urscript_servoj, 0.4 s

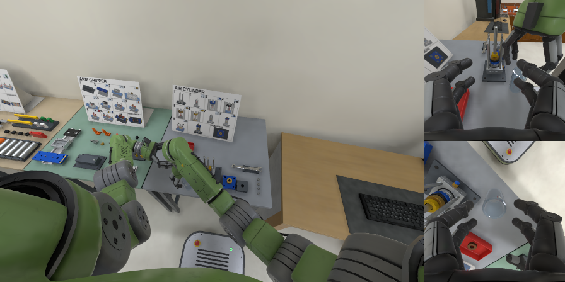R joints -52 10 36 61 129 136 45, 376 178 117, 0 -1 -100, -71 71 0, 65, tips 18 -41 147, 18 40 147, -18 40 147, -18 -40 147. L joints 39 16 47 7 134 -165 42, 461 259 159, 0 -97 -26, -100 0 0, 72, tips 18 44 147, 18 -44 147, -18 -43 147, -18 44 146. Torso joints 808. Base. Camera 106 14 825, 58 8 -81, 14 -99 0
servoj([-0.9030, 0.1715, 0.6240, 1.0664, 2.2480, 2.3773, 0.7934]) # right
rq_move(123) # right
set_thumb([0.018, -0.041, 0.147]) # right
set_index([0.018, 0.040, 0.147]) # right
set_middle([-0.018, 0.040, 0.147]) # right
set_ring([-0.018, -0.040, 0.147]) # right
servoj([0.6727, 0.2711, 0.8174, 0.1286, 2.3473, -2.8805, 0.7286]) # left
rq_move(109) # left
set_thumb([0.018, 0.044, 0.147]) # left
set_index([0.018, -0.044, 0.147]) # left
set_middle([-0.018, -0.043, 0.147]) # left
set_ring([-0.018, 0.044, 0.146]) # left
set_torso([0.808])
set_base([0.000, 0.000, 0.0000])

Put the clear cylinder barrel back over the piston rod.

servoj([-0.9022, 0.1900, 0.5219, 1.0782, 2.3439, 2.2338, 0.8883]) # right
rq_move(124) # right
set_middle([-0.018, 0.040, 0.146]) # right
set_ring([-0.018, -0.041, 0.147]) # right
servoj([0.6727, 0.2753, 0.8115, 0.1282, 2.3475, -2.8814, 0.7264]) # left
rq_move(110) # left
set_middle([-0.018, -0.044, 0.147]) # left
set_ring([-0.018, 0.044, 0.147]) # left
set_base([0.000, 0.000, 0.0002])
